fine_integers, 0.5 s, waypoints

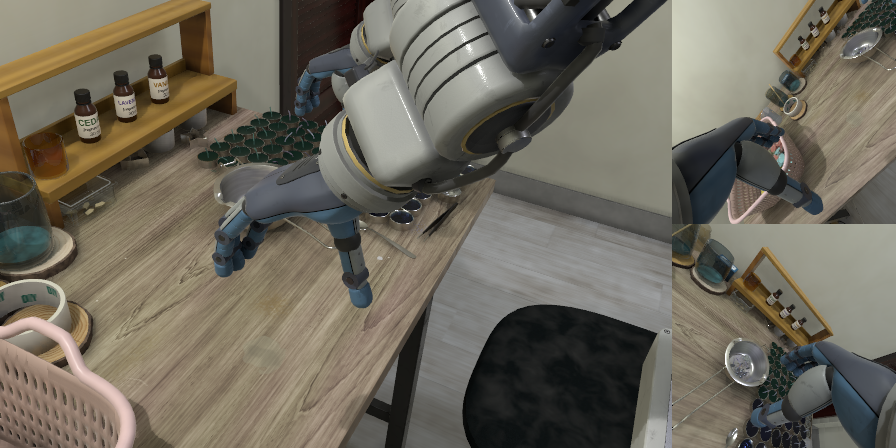R 733 -383 203, 9 -3 -100, 96 -26 9, 67, tips 12 0 105, 18 79 106, 4 79 106, -10 80 103. L 569 -24 275, 0 0 -100, -100 0 0, 81, tips 13 10 103, 18 -89 104, 3 -89 105, -11 -90 102. Camera 394 295 584, 34 -73 -59, -89 -45 5
73296,-38308,20341,24368,18612,845,6713,1202,-42,10483,1783,7922,10590,355,7940,10558,-1043,7982,10261,56890,-2394,27540,22204,-22202,-42,8060,1260,1028,10332,1775,-8898,10427,337,-8947,10526,-1056,-9014,10208

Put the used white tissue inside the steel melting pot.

done
